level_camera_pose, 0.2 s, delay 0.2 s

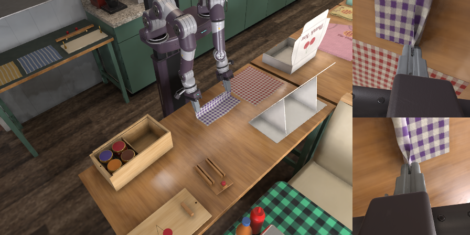R 11 1038 1064, 20 94 -26, 60 -33 -73, 2. L 204 1037 1219, 22 94 -25, -59 33 73, 2. Base. Camera 1092, -7 71 70, 99 10 0
R503760516520594474560467427002 L551759555522594475441533573002 B500500500

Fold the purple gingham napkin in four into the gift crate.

R498764521527590466557457430001 L546765560528590466443543570001
